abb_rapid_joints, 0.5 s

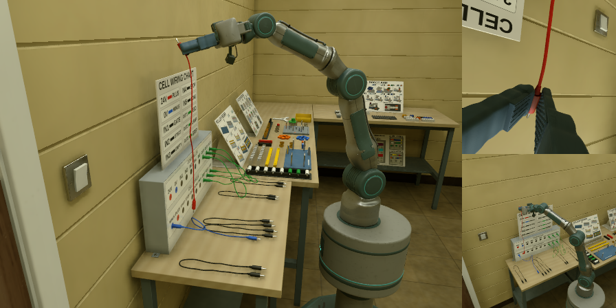R joints -35 13 53 2 39 9, 596 406 666, 78 57 -25, -55 82 17, 8. Torso joints 28. Base. Camera 125 1365 716, 30 -89 -34, -95 -32 0
MoveAbsJ [-35.3,12.7,53.2,1.5,38.7,8.9], vmax, fine, tool0;
g_MoveTo 8.1;
Set_torso [28.0];
Set_base [0.0,0.0,0.0];

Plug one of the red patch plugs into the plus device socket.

g_MoveTo 6.8;
